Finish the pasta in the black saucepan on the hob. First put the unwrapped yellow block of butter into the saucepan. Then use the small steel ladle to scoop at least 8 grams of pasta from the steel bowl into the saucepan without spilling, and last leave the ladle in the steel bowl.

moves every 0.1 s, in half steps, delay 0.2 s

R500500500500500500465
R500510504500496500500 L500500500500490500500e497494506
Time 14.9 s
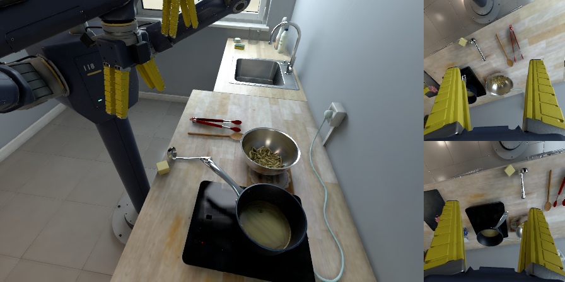C544 R458569356500600500545500589110e401530294 L477549435500600500544500590110e526530494

R499526510500488500500 L500500500500474500500e490484519
R498544520500478500500 L500500500500454500500e486478525
R498562528500468500500 L500500500500436500500
R499574530500464500500 L500500500500426500500
R499576532500462500500 L500500500500424500500e498498504
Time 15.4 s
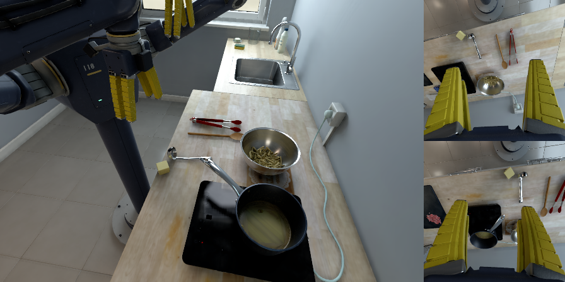C544 R457576360500600500534500594085e403533294 L477549435500600500520500598110e524527497

R497574532500462500500 L500500500500422500500e493492513
R497574532500464500500 L500500502500422500500
R499574532502464500500 L500500500500424500500
R499574532502462500500 L500500500500424500500
R497576532500464500500 L500500500500424500500
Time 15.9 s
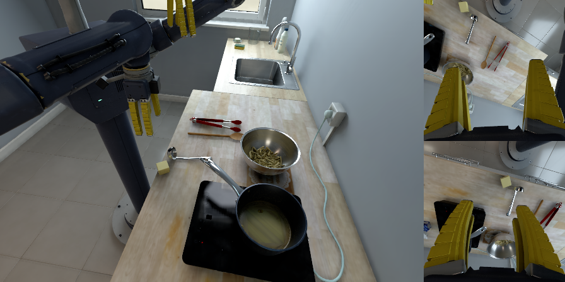C544 R457597368500600500499500600075e413544294 L477549435500600500450499587110e524526498

R499578532500466500500 L500500500500424500500
R500586526500468500500 L500500500500422500500e497494506
R498594522502474500500 L500500500500422500500e495492508
R498602520502478498500 L500500500500424498500
R500606518500480498500e527574508 L500500498500424500500
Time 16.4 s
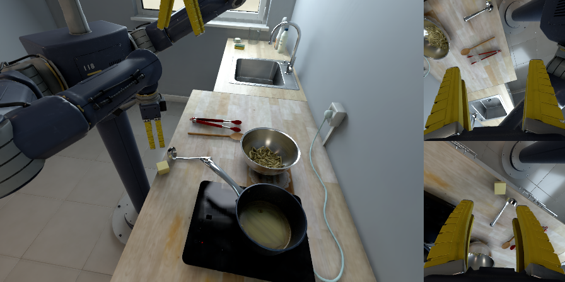C544 R457619376499600499467500594075e423555297 L477549435500600500405500532110e524526498

R497590514500484500500e521566508 L500500500500424500500
R497568512500488500500 L500500502500422500500
R499540506500492498500 L500500500500422500500e497496506
R500516502 L500500500500424500500e495490510
R500502500 L500500500500424500500
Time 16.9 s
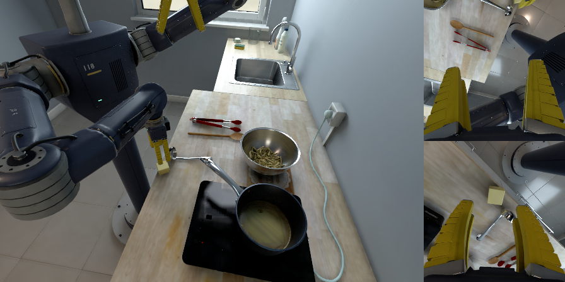C544 R456642380499600500453500588075e429572299 L477549435500600500408500461110e524527497

L500500500500424500500
L500500500500424500500
L500500500500422500500
L500500500500432500500
L500500500500450500500e496492504
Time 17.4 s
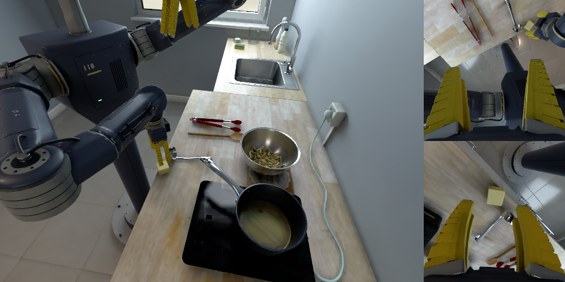C544 R456643381500600500453500588075e430574299 L477549435500600500457500410110e524526497

L498500500500470500500e491486513
L500500500500488500500
hold
L500500500
hold
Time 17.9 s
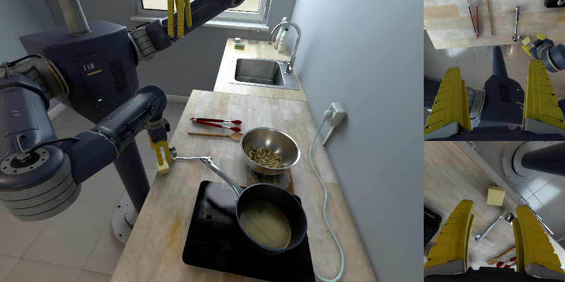C544 R456643380500600500453500588075e430574299 L477549435500600500489500401110e524525499

hold
R500516500
R498532500500502500500
R496550500500506502500
R496562500502508500500
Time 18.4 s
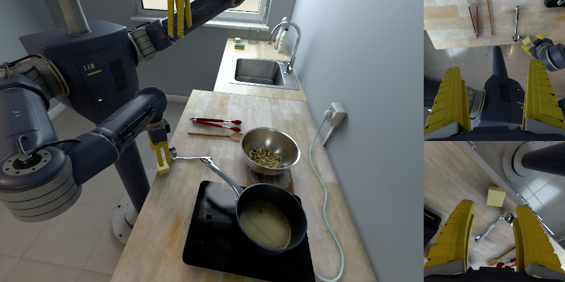C544 R456645380500600500453500588075e430574299 L477549435500600500489500401110e524525499

R496560500
R498552500500502500500
R500544500e500536504
R500538500
R498528500
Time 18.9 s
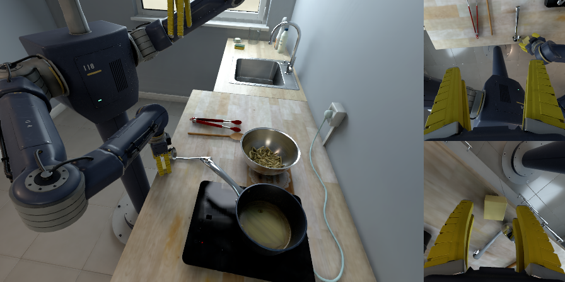C544 R455660381500600500456500590075e430585299 L477549435500600500489500401110e524525499

R500518500
R500510500
hold
hold
hold
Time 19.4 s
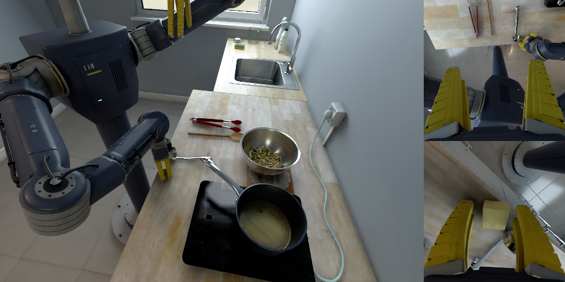C544 R455666380500600500456500590075e429590300 L477549435500600500489500401110e524525499

R500500500500502500461
hold
R500500500500500500500
hold
hold
hold
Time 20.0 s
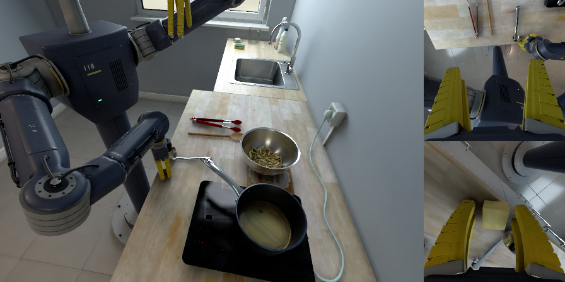C544 R455666381500600500457500590065e429590300 L477549435500600500489500401110e524525499

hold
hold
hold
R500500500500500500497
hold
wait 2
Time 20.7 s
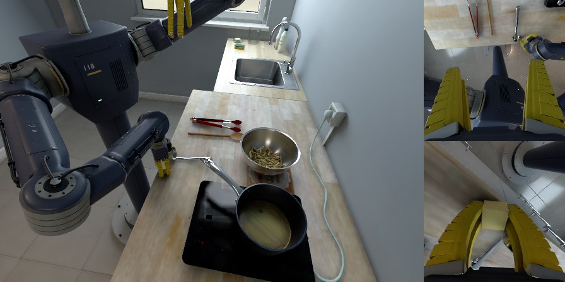C544 R455666381500600500457500590039e429590300 L477549435500600500489500401110e524525499

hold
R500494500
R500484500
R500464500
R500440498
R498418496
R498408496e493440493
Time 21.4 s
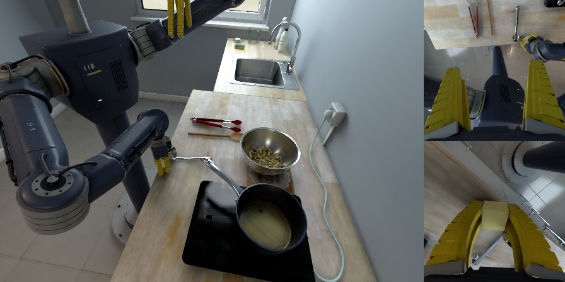C544 R455662381500600500457500590039e430587300 L477549435500600500489500401110e524525499

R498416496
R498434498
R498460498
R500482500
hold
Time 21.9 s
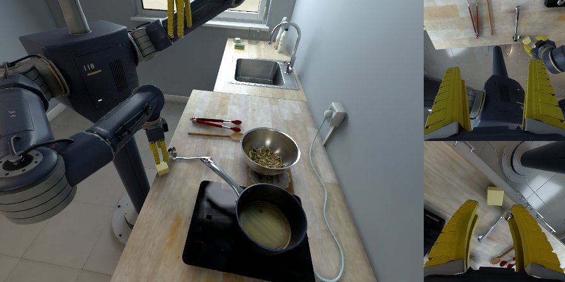C544 R455640380500600500457500590063e428572298 L477549435500600500489500401110e524525499

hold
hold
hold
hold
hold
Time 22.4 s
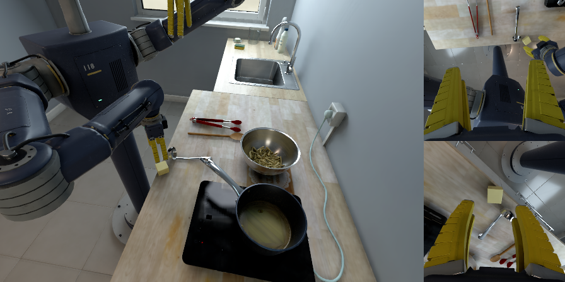C544 R455638380500600500457500590068e428571298 L477549435500600500489500401110e524525499

hold
R500512500500500500535
R502526500
R502540500500498500500
R500550502
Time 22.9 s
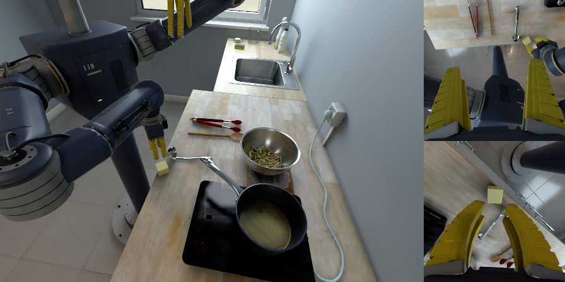C544 R455639380500600500457500590037e428571298 L477549435500600500489500401110e524525499

R500554502
R502554502500498500500e504542504
R500552500e502540504
R500550500e500536502
R500546500500500498500e500534502
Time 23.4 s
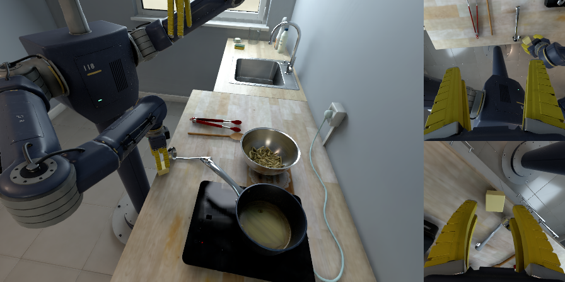C544 R455652380499600500456500590070e429580299 L477549435500600500489500401110e524525499

R500544500
R500536500
R500526500e504504504
hold
R500502500
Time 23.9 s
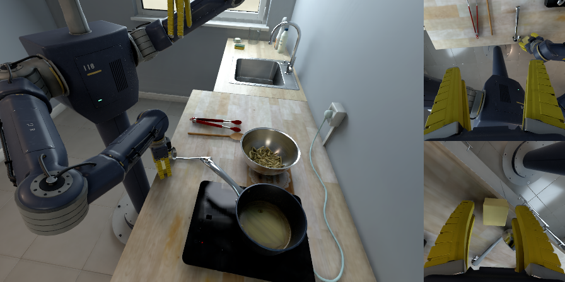C544 R455664380500600500455500589073e429589299 L477549435500600500489500401110e524525499

hold
hold
R500500500500500500462
hold
hold
hold
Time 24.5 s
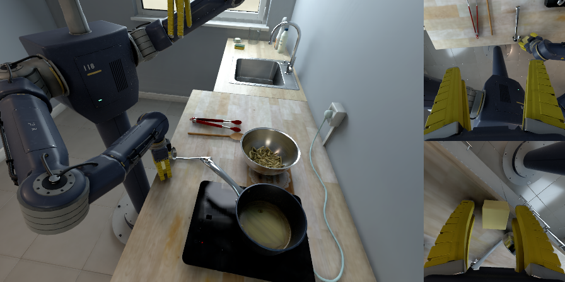C544 R455666380500600500455500589073e430588300 L477549435500600500489500401110e524525499

hold
hold
hold
hold
hold
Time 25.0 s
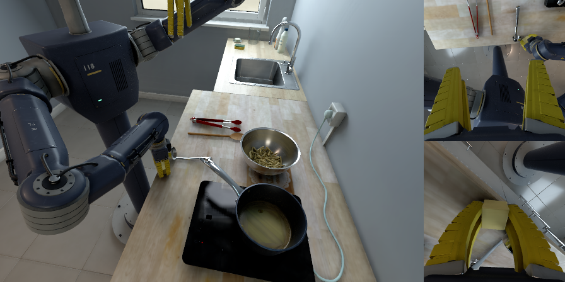C544 R455666380500600500455500589038e430588300 L477549435500600500489500401110e524525499

R500500500500500500497
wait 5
R500494500
R500486500
R502472498
R502458498
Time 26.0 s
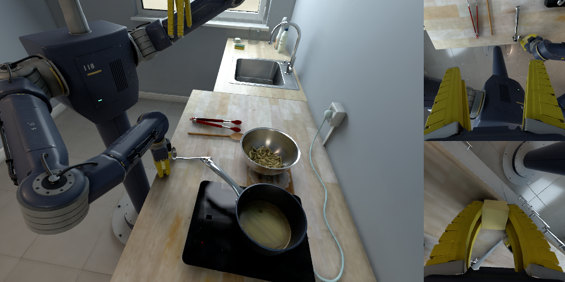C544 R455665380500600500455500589037e430588300 L477549435500600500489500401110e524525499

R502440496
R503428494
R505422492
R505424492e490448495
R503438494e492462497
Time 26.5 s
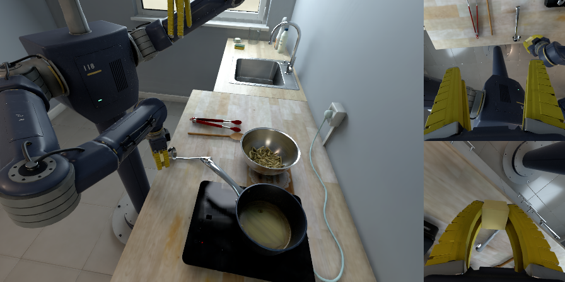C544 R456651379500600500455500589037e429578298 L477549435500600500489500401110e524525499

R502458498
R502480498
hold
hold
R500500500
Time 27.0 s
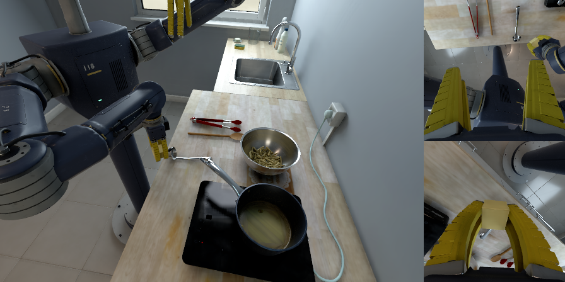C544 R456638378500600500455500589037e427568297 L477549435500600500489500401110e524525499

R502498500
R507488491500506500500
R516476481500516500500
R526464470502526498500
R533452463502534498500
R537448459502536498500
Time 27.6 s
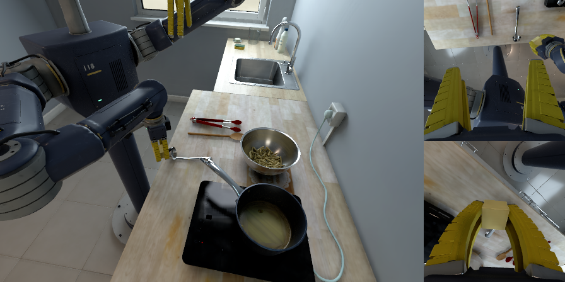C544 R459635375500600500462500593037e425567296 L477549435500600500489500401110e524525499

R536448457502536498500
R536448457500538496500
R536450457500538496500
R543458458502536498500
R544470456502536498500
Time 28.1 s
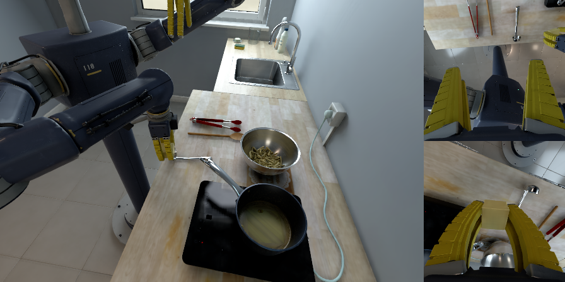C544 R469621363503600501496499600037e418560292 L477549435500600500489500401110e524525499

R548478454502536498500e494500497
R550482454502538496500e498504498
R550486456500538496500e502502500
R550486456500536496500
R552486455502536498500
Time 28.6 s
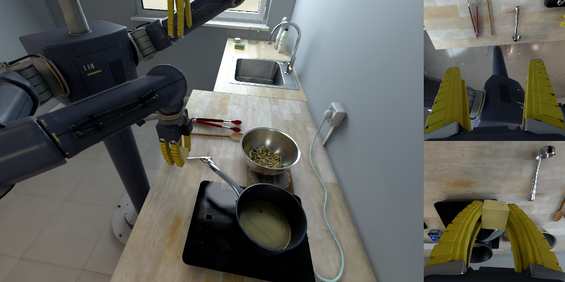C544 R481614351505600502531496595037e415558291 L477549435500600500489500401110e524525499

R552488455502536498500
R555494459500536496500
R559498461500538496500
R563504463500538496500
R565506462502536496500
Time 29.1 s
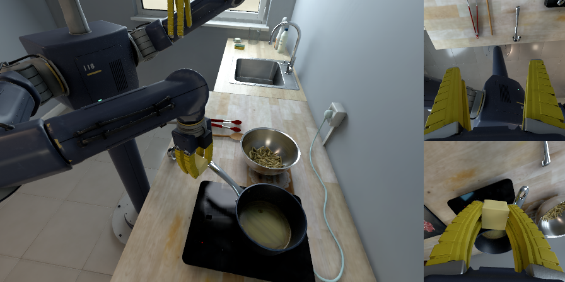C544 R496611340508600501561494579037e418558293 L477549435500600500489500401110e524525499

R565506462502536496500
R565506462500536496500
R563506465500536496500e536516525
R563506465500536496500
R565508464502538496500
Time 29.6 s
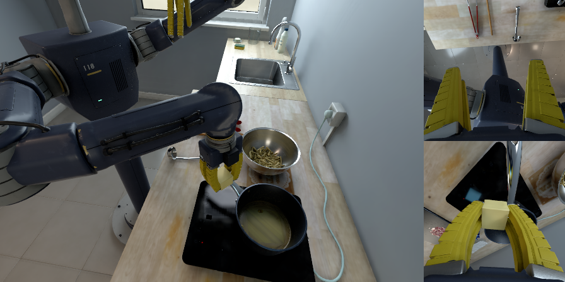C544 R513613329510599499584492553037e426560298 L477549435500600500489500401110e524525499

R565508462502538496500
R565506462500536496500
R565504462500536496500
R565506464500536496500
R563506465500536496500
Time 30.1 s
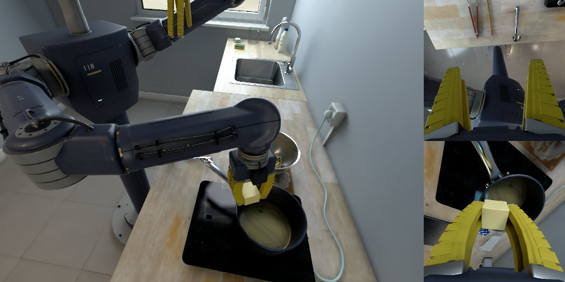C544 R531614319511599498597489521037e438563307 L477549435500600500489500401110e524525499

R552504472500528496500
R537504481498520496500
R519502490498512498500
hold
R502500500
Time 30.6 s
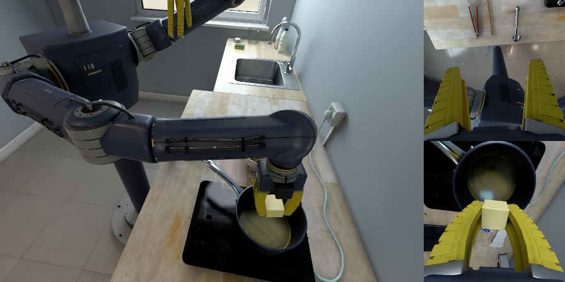C544 R544616312512599495599487495037e450564322 L477549435500600500489500401110e524525499

hold
R500504500
R504520500500498498500
R508542499500498496500
R510570497498500494500
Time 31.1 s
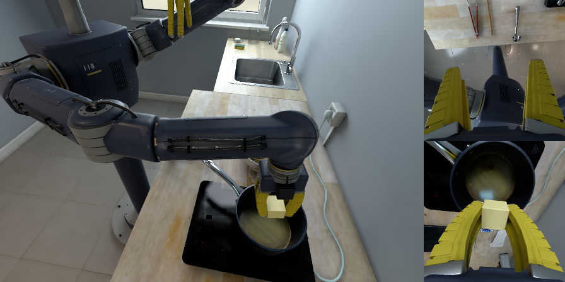C544 R544616311513599495599487494037e451565323 L477549435500600500489500401110e524525499

R512588497498500494500
R510592497
R508586497500500498500
R504572498e502552504
R504556500
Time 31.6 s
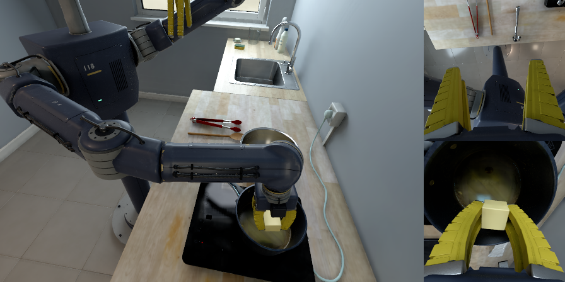C544 R547637311516599494599484495037e451576322 L477549435500600500489500401110e524525499

R504538500
R504524500
hold
hold
hold
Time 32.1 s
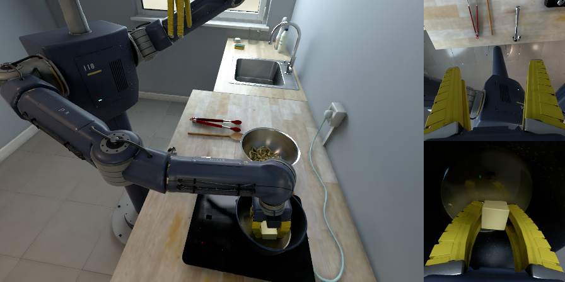C544 R548649311516598494598483495037e453586324 L477549435500600500489500401110e524525499

R500500500
R500502500500500500519 L502504498500500500460
L505520488
L510540475
L519562458
L524580448
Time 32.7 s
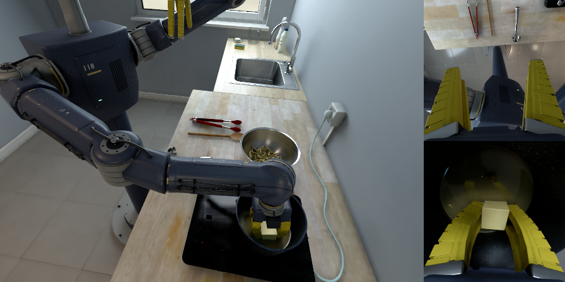C544 R548649311517598494598483495038e453586324 L477551434500600500489500401110e524527498

L523590442
R500498500 L523590442
R498486500 L525590442
R498472500 L525590442
R496454500 L525588442
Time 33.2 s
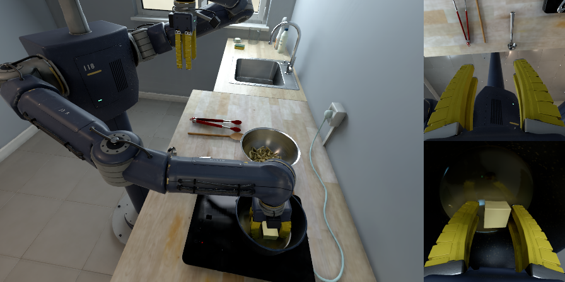C544 R548649311517598494598483495057e453586324 L483572421499600501489501401071e531540487

R494438502 L525590442
R496418502 L525590442
R494408502 L523592444498500498500
R484406503500498500500 L520596452
R468412507500494498500 L517598460
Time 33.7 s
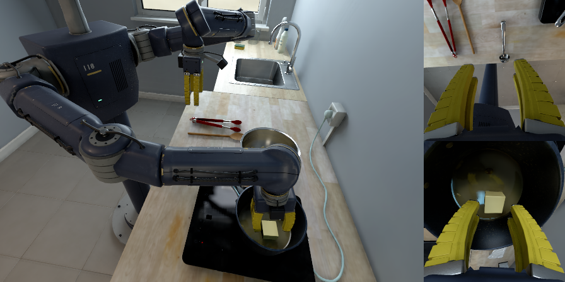C544 R547635311517598493598483495057e451577322 L489596405499600501489501401071e535555476

R447428513502490496500 L513600467
R425444516502484496500e423478418 L512602473
R411454518502482496500 L512604475
R407456520502480496500 L512602475
R405458520504480496500 L508586479
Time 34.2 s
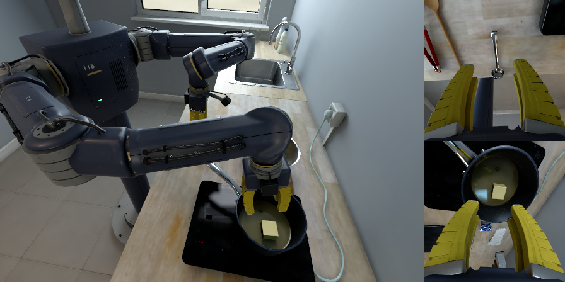C544 R536614313520598494598480503057e439565308 L494623395500600500488500401071e536572469

R403464520504480496500 L507562485
R401472520502478496500 L505534492
R400482523502478496500
R398490523504478496500
R395492521503478494500e410516459
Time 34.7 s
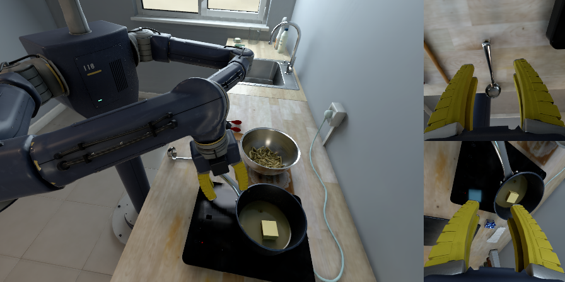C544 R510603319527596499594474521057e415561291 L496643390500600500488500401071e536585466

R396492523501476494500e411518463
R396494523502476496500
R396494523502478496500
R398492523502478496500
R398492523502476496500
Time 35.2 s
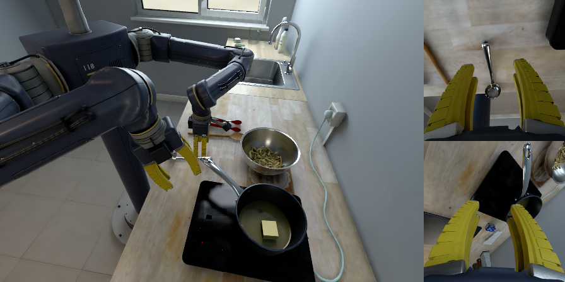C544 R482600325533594505586468540057e390564280 L496643390500600500488500401071e536585466

R396492523502476496500
R395492521503478494500
R399492521503478494500
R417494519502482496500
R439496515502486498500
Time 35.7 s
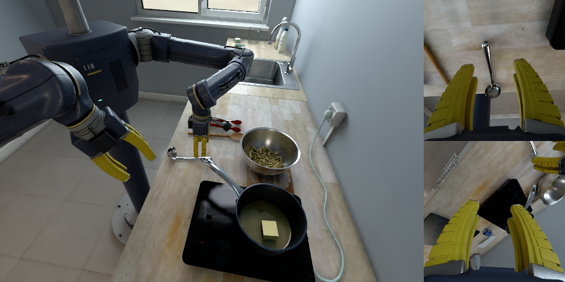C544 R454598331537592512574463556057e364567276 L496643390500600500488500401071e536585466

R469498509
hold
R500500500500498502500
hold
hold
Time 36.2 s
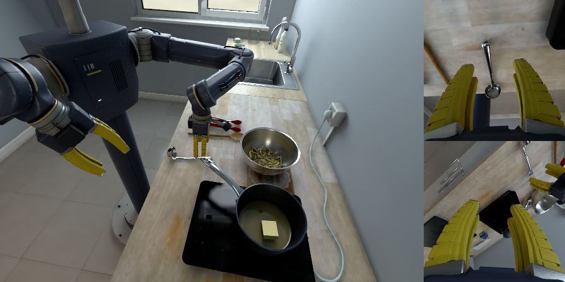C544 R440597334538591517567460563057e351568276 L496643390500600500489500401071e536585466

L500514498
L500532498
L498550496
L498562496
L500560498
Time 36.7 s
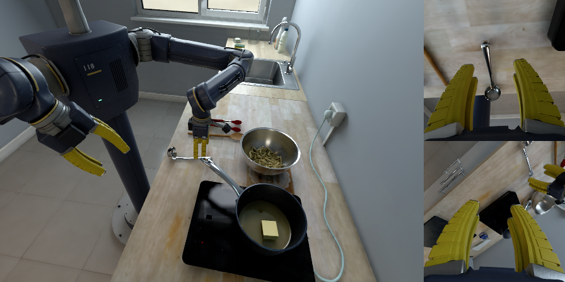C544 R440597334537591517567461563057e351568276 L496646389500600500488500401071e536587466

L500550498
L500542500
L500538500
L500530500
L500520500
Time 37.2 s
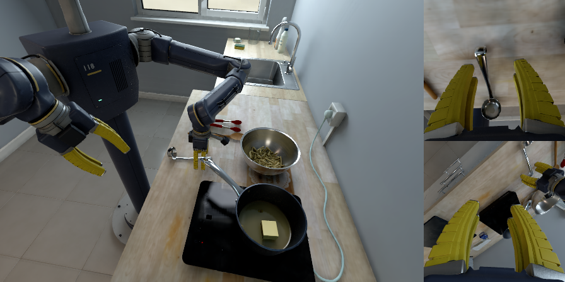C544 R440597334537591517567461563057e351568276 L496661389500600500488500401071e534596466

L500510500
hold
hold
hold
L500500500502500500460
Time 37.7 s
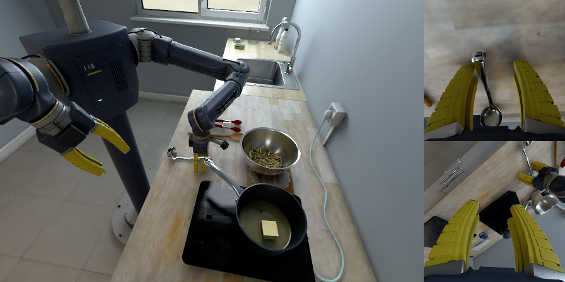C544 R440597334537591517567461563057e351568276 L496666389500600500488500401071e534599466

L500500500502500500460
L500500500500502500460
L500500500500502500460
L500500500500500500460
L500498500500500500460
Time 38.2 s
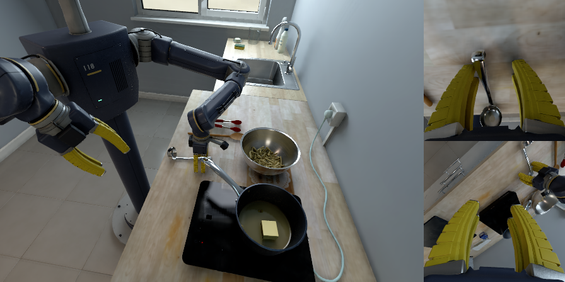C544 R440597334537591517567461563057e351568276 L496666389500600501488501401060e534599466

L500500500500500500466
hold
hold
hold
hold
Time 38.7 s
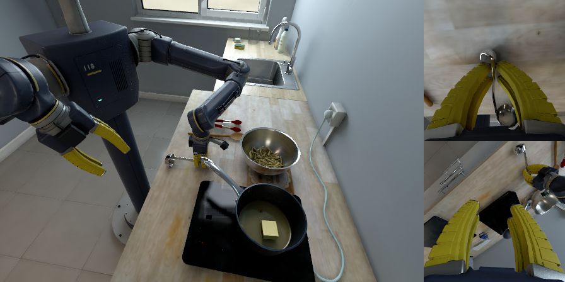C544 R440597334537591517567461563057e351568276 L496666389500600501488501401005e534599465

hold
hold
hold
hold
hold
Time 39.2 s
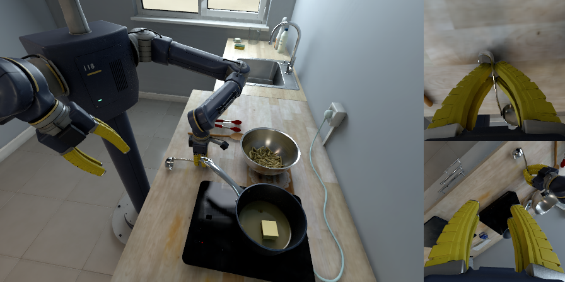C544 R440597334537591517567461563057e351568276 L496666389500600501488501401002e534599465

hold
hold
hold
hold
hold
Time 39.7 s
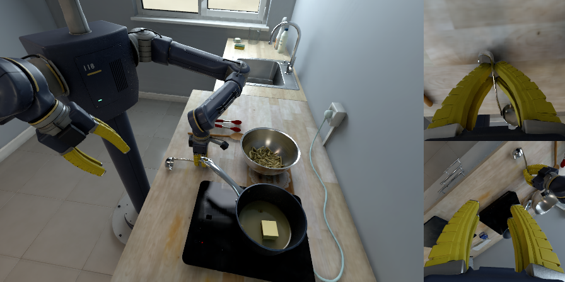C544 R440597334537591517567461563057e351568276 L496666389500600501488501401002e534599465

hold
hold
hold
L500492500
L500482500
